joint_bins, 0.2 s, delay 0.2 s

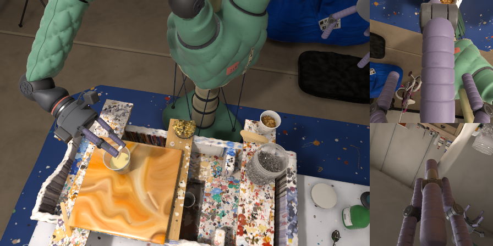R joints 79 -7 52 67 66 82 -11, 334 -608 474, 89 32 -33, -44 37 -82, 22. L joints -37 39 -14 78 -16 89 39, 492 -58 641, 0 0 -100, 0 -100 0, 102. Torso joints 355. Camera 618 -604 1075, -36 26 -89, 57 82 1

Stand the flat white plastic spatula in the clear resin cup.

129 136 130 125 129 126 121 0 128 128 128 128 128 128 128 255 128
